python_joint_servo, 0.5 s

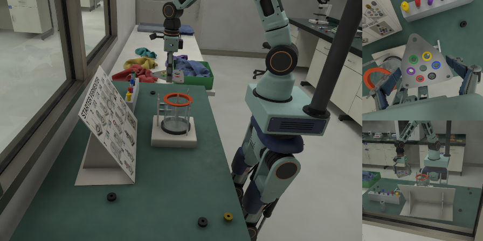R joints 25 24 -5 109 3 47 -32, 431 -225 205, 0 0 -100, 1 -100 0, 132. Torso joints 458. Base. Camera 451 933 642, -7 -86 -50, -100 4 8
arm.servo_j([0.444, 0.420, -0.083, 1.898, 0.048, 0.819, -0.559])
arm.gripper.move(0.132)
torso.move(0.458)
base.move(0.000, 0.000, 0.000)

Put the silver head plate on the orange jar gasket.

arm.servo_j([0.272, 0.247, -0.046, 2.067, 0.018, 0.828, -0.336])
arm.gripper.move(0.118)
